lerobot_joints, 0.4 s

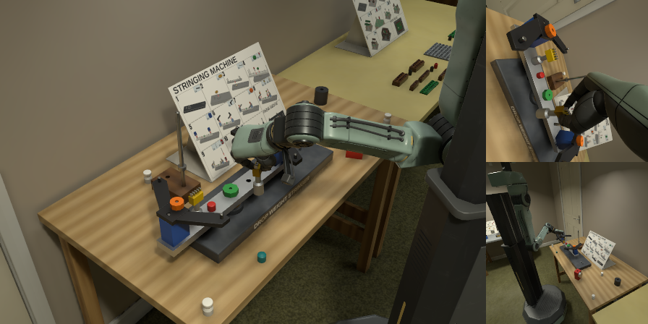R joints -90 -9 117 -42 -85 13, 236 366 200, 47 -27 -84, 50 87 0, 3, tips 19 40 148, 22 70 149, 8 54 75, -14 52 67. Torso joints 783. Base. Camera -672 580 895, 79 -16 -59, -19 -98 1
{"j1.pos": -89.8, "j2.pos": -8.6, "j3.pos": 117.2, "j4.pos": -42.4, "j5.pos": -85.2, "j6.pos": 12.8, "grip.pos": 3, "thumb_x.pos": 19.5, "thumb_y.pos": 39.9, "thumb_z.pos": 148.1, "index_x.pos": 21.9, "index_y.pos": 70.4, "index_z.pos": 149.5, "middle_x.pos": 8.3, "middle_y.pos": 54.0, "middle_z.pos": 75.3, "ring_x.pos": -13.8, "ring_y.pos": 52.1, "ring_z.pos": 67.1, "t1.pos": 783.5, "forward.pos": 0.0, "left.pos": 0.0, "turn_left.pos": 0.0}

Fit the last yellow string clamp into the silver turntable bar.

{"j1.pos": -79.6, "j2.pos": -4.9, "j3.pos": 115.6, "j4.pos": -43.2, "j5.pos": -88.0, "j6.pos": 12.7, "grip.pos": 0, "thumb_x.pos": 23.8, "thumb_y.pos": 63.8, "thumb_z.pos": 139.1, "index_x.pos": 25.5, "index_y.pos": 48.3, "index_z.pos": 140.3, "middle_x.pos": 8.2, "middle_y.pos": 54.0, "middle_z.pos": 75.2, "ring_x.pos": -13.8, "ring_y.pos": 52.2, "ring_z.pos": 67.0, "t1.pos": 783.5, "forward.pos": 0.0, "left.pos": 0.0, "turn_left.pos": 0.0}
